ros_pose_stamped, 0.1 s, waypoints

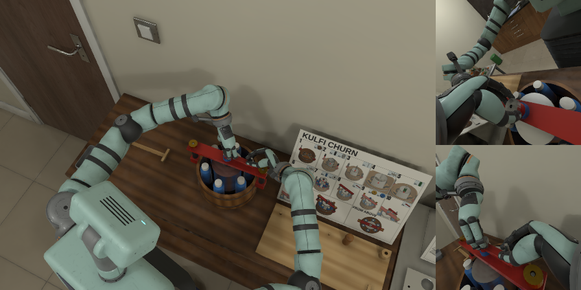R 569 -45 234, -41 74 -53, 88 48 0, 3, tips 13 32 104, 18 46 105, 3 48 106. L 550 32 232, 0 0 -100, 41 91 0, 23, tips 14 -21 105, 19 -56 105, 3 -57 105. Base. Camera 64 -360 1352, 38 33 -86, 61 -79 -4
right_pose: {position: {x: 0.5689, y: -0.0445, z: 0.2336}, orientation: {x: -0.444, y: -0.754, z: -0.247, w: 0.417}}
right_gripper: {position: 0.0027}
right_thumb: {thumb_x: 0.0127, thumb_y: 0.0318, thumb_z: 0.1044}
right_index: {index_x: 0.0178, index_y: 0.0465, index_z: 0.1049}
right_middle: {middle_x: 0.0034, middle_y: 0.0477, middle_z: 0.1056}
left_pose: {position: {x: 0.5504, y: 0.0323, z: 0.2319}, orientation: {x: -0.210, y: -0.978, z: 0.000, w: 0.001}}
left_gripper: {position: 0.0227}
left_thumb: {thumb_x: 0.0140, thumb_y: -0.0214, thumb_z: 0.1045}
left_index: {index_x: 0.0189, index_y: -0.0563, index_z: 0.1052}
left_middle: {middle_x: 0.0034, middle_y: -0.0569, middle_z: 0.1049}
base: {forward: 0.0000, left: 0.0000, turn_left: 0.000}

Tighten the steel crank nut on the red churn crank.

right_pose: {position: {x: 0.5695, y: -0.0450, z: 0.2322}, orientation: {x: -0.441, y: -0.754, z: -0.247, w: 0.420}}
right_gripper: {position: 0.0032}
right_thumb: {thumb_x: 0.0124, thumb_y: 0.0323, thumb_z: 0.1041}
right_index: {index_x: 0.0181, index_y: 0.0460, index_z: 0.1050}
right_middle: {middle_x: 0.0030, middle_y: 0.0493, middle_z: 0.1066}
left_pose: {position: {x: 0.5508, y: 0.0315, z: 0.2313}, orientation: {x: -0.094, y: -0.996, z: -0.002, w: 0.002}}
left_gripper: {position: 0.0089}
left_thumb: {thumb_x: 0.0136, thumb_y: -0.0243, thumb_z: 0.1036}
left_index: {index_x: 0.0184, index_y: -0.0548, index_z: 0.1047}
left_middle: {middle_x: 0.0034, middle_y: -0.0565, middle_z: 0.1045}
base: {forward: 0.0001, left: 0.0000, turn_left: 0.000}
